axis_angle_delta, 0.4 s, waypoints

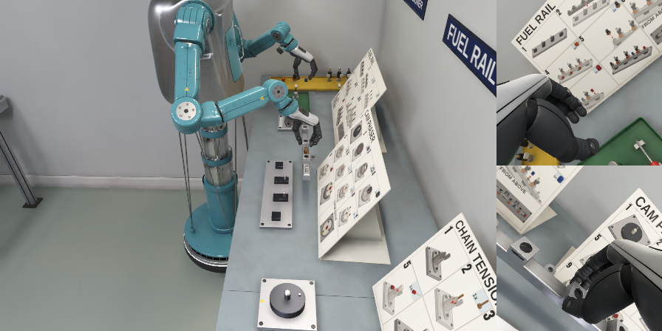R 395 -341 1003, -1 1 -100, 100 1 -1, 18, tips 15 30 124, 20 62 126, 4 63 125. L 400 170 1019, 0 0 -100, -100 -1 0, 36, tips 15 -21 124, 21 -72 125, 4 -72 125. Base. Camera 344 -1449 1704, -11 80 -58, 99 10 -6

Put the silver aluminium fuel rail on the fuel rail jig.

right position: -7.5 -9.0 -2.3; rotation: -0.88 -0.48 -0.04 0.7; gripper: 0.3; thumb: 0.3 2.9 -1.2; index: 0.0 -2.0 -0.8; middle: 0.0 -1.1 -0.5
left position: 0.0 0.0 0.0; rotation: 0.90 -0.30 0.32 0.1; gripper: 3.6; thumb: 0.0 0.1 0.0; index: 0.0 -0.1 0.0; middle: 0.0 0.0 0.0
base: 0.0 0.0 0.0
